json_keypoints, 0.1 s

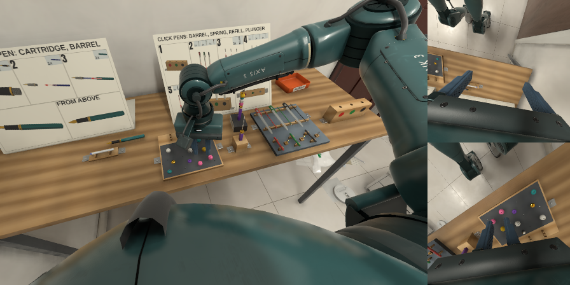R 399 -72 81, 0 -1 -100, 33 94 -1, 24. L 311 365 288, 0 0 -100, 0 100 0, 110. Base. Head -16 51. Camera 103 -21 479, 61 -18 -77, -28 -96 0
{"right": {"points": [399.2, -70.7, 201.1, 391.7, -92.1, 81.3, 406.2, -51.0, 80.9]}, "left": {"points": [310.8, 364.5, 407.5, 310.8, 429.6, 287.6, 310.8, 299.6, 287.5]}, "base": [0.0, 0.0, 0.000], "head": [-0.281, 0.884]}

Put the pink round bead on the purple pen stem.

{"right": {"points": [397.6, -63.1, 174.7, 390.4, -84.0, 54.7, 404.8, -42.8, 54.6]}, "left": {"points": [310.7, 364.4, 407.5, 310.7, 429.5, 287.5, 310.7, 299.5, 287.5]}, "base": [-0.2, -0.2, 0.000]}
